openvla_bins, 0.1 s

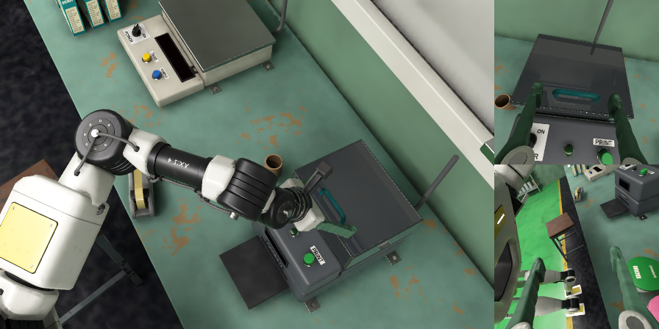R 19 552 884, -47 -41 78, 88 -27 39, 124. L 184 89 1139, 59 7 81, 47 78 -41, 124. Camera 1248, 3 -48 -88

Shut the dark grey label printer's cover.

128 128 128 128 128 128 255 127 129 129 128 128 128 255
